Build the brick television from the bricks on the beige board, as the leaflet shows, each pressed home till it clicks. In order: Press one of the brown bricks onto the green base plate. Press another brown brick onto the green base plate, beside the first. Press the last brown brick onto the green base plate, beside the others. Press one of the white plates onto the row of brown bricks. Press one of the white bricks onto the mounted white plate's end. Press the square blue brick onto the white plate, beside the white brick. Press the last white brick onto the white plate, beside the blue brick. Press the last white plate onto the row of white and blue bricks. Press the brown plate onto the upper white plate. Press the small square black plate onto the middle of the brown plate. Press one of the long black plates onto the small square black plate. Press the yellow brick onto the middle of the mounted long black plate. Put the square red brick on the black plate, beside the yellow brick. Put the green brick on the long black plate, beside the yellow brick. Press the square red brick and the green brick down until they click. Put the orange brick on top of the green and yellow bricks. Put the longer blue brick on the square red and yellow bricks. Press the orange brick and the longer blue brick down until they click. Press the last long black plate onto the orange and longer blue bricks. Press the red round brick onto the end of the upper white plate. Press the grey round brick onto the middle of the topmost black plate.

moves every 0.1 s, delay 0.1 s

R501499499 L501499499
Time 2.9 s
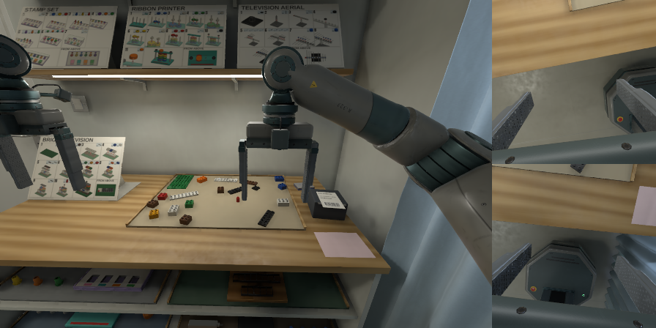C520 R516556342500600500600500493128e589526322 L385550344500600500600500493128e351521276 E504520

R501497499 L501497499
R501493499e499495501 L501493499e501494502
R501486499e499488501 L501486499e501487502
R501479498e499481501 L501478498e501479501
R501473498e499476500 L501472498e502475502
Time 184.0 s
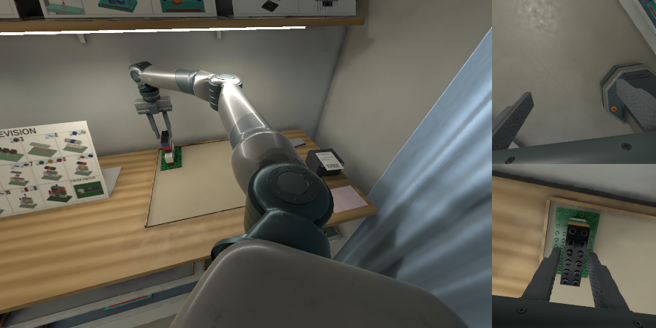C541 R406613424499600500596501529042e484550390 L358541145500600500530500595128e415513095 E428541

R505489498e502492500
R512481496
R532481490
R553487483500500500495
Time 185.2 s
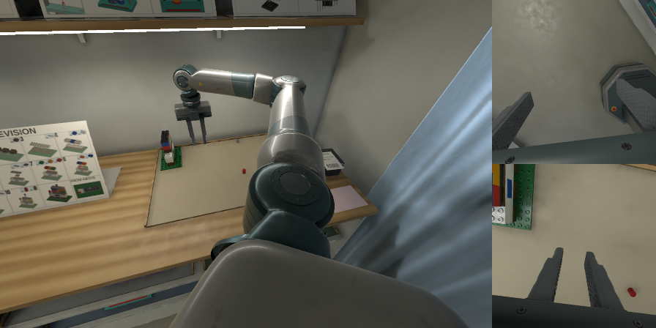C541 R455614409499600501596500529034e542554390 L357541145500600500530500595128e415512096 E428541

R571522477e567510475 Le499499501
R571525477e566511471
R569528477e565511467
R565530479e558508466
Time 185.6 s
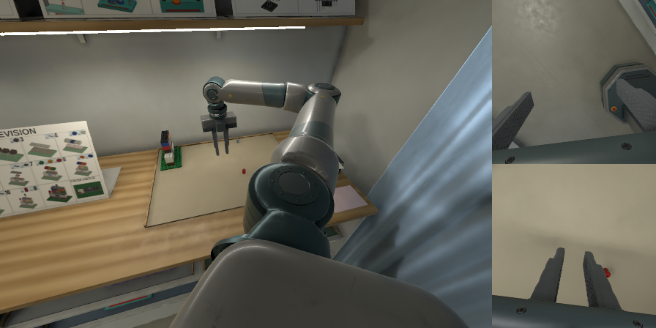C541 R479623402500600501596500529030e565558381 L357541145500600500530500595128e415512096 E428541

R551529483
R535526488
R518517493
hold
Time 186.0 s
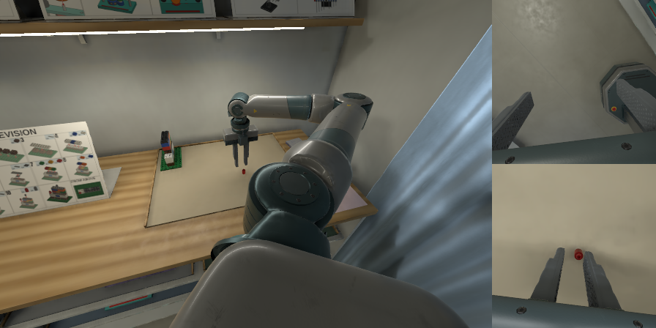C541 R495633396500600500596500529030e577559372 L357541145500600500530500595128e414513096 E428541

R502501499
hold
hold
R501508499
R501515499
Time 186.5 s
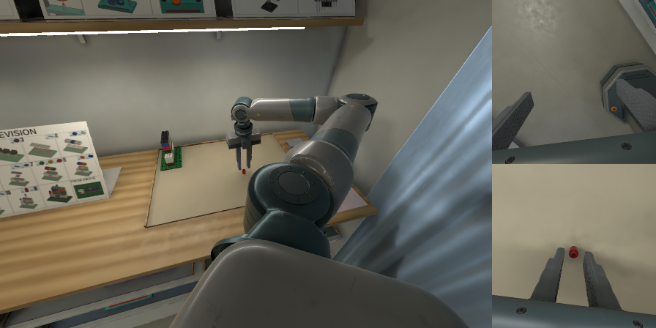C541 R497634396500600500596500529030e578559372 L357541145500600500530500595128e414513096 E428541

R501518499
R500513499
R501507499
R500503499500500501470
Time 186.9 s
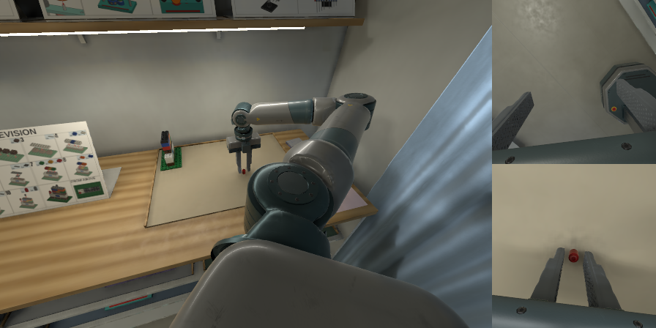C541 R497640396500600500596500529030e577558373 L357541145500600500530500595128e414513096 E428541

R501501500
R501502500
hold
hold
